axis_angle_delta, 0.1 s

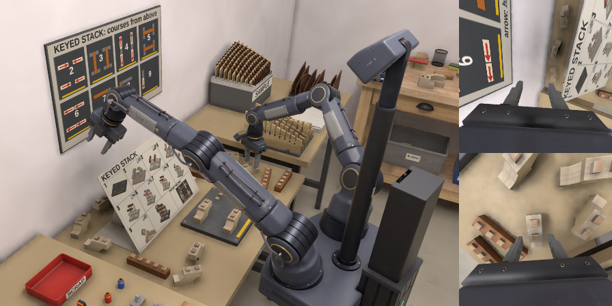R 587 -298 59, 0 0 -100, 98 -20 0, 52. L 737 354 341, 49 14 -86, -83 -24 -51, 52. Base. Camera -399 1062 1105, 54 -66 -52, -75 -66 6

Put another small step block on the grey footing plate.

right position: 0.0 0.0 -0.6
left position: 0.0 0.0 0.0
